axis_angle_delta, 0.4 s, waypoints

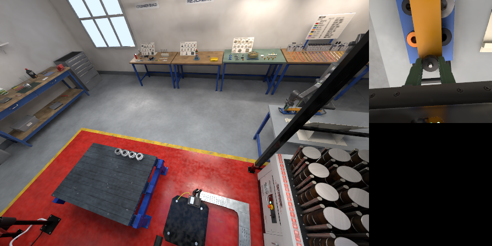R 333 -509 69, 0 0 -100, 99 10 0, 28. Base. Camera 1753 -1349 1317, -59 -25 -77, -25 96 -11

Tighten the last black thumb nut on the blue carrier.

position: -0.1 0.0 -0.1; rotation: 0.00 0.00 -1.00 51.0; gripper: 0.0
base: 0.0 0.0 0.0
